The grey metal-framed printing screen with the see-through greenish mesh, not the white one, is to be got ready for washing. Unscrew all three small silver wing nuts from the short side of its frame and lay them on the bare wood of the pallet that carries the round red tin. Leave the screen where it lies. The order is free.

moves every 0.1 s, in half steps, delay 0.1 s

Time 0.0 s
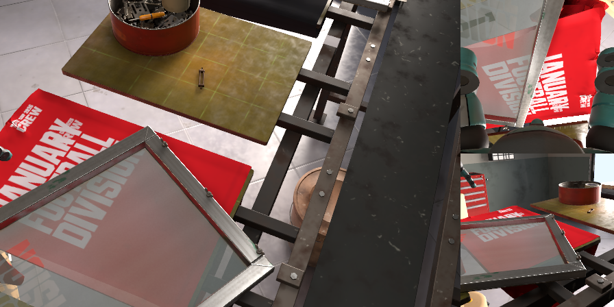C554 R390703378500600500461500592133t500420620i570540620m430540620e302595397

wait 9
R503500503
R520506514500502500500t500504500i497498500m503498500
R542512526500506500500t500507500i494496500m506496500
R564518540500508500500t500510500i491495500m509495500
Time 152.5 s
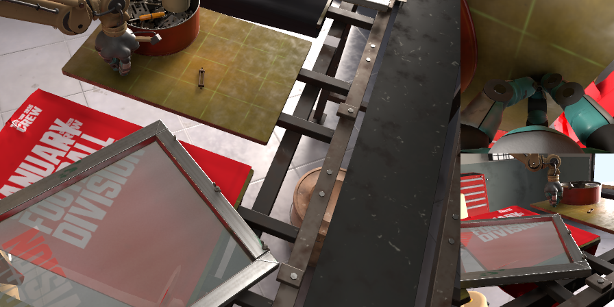C554 R439745497500600500451500413006t500487617i514508622m490506620e362642444

Rt500499500i500500499m499500500
Ri502501498
Rt500499500i503502498m499501500
Rt500498500i502501497
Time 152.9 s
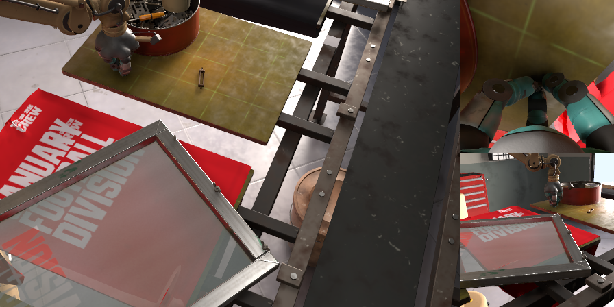C554 R439745497500600500451500413009t500485617i516510621m490506620e362642444

Rt500496500i503502498m496502502
R500500500t500491501i507504498m492505503
Rt500488502i511506499m481511498
Rt500486502i511507500m481511499
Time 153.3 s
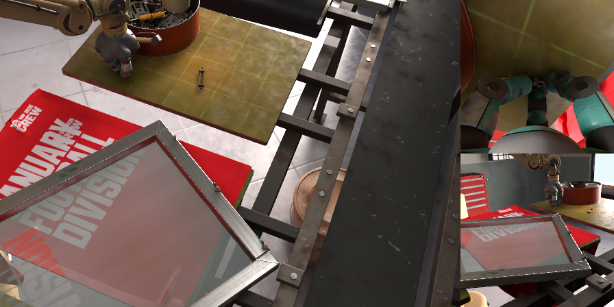C554 R439745497500600500451500413019t500478618i522512618m488507621e362642444

Rt500487502i510506501m477513497
Rt500492501i506503501m485509498
Ri502501501m493504500
hold
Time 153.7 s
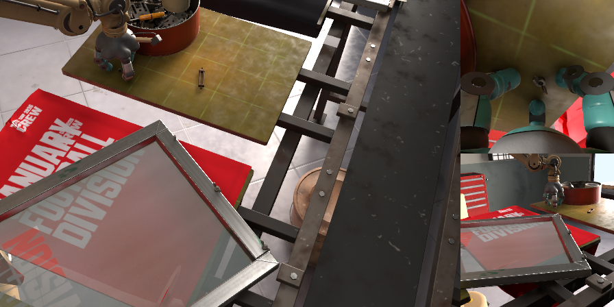C554 R439745497500600500451500413048t500466619i530517619m470517618e362643444

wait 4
R500496500m501500501
R500488500
R499476499
R496460496
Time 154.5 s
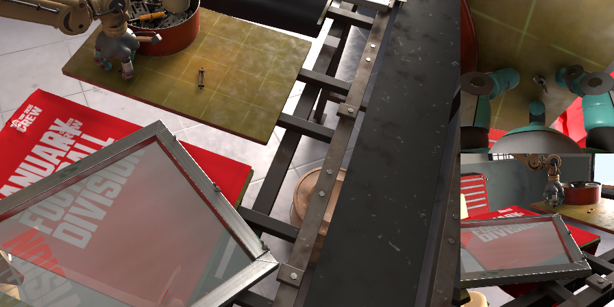C554 R440744497500600500451500413048t500466619i530517620m470517620e362641444

R491448495
R490442493
R490446493
R493466496
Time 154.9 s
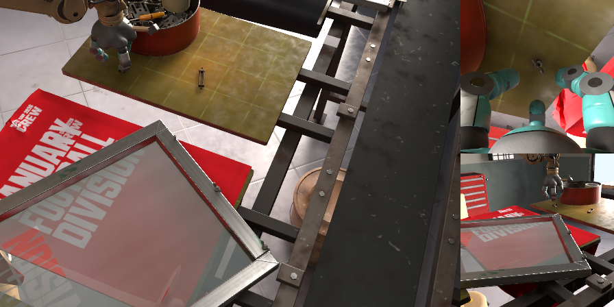C554 R438734496500600500451500413048t500466619i530517620m470517620e359636442

R497488497
hold
hold
R514498477500504500500
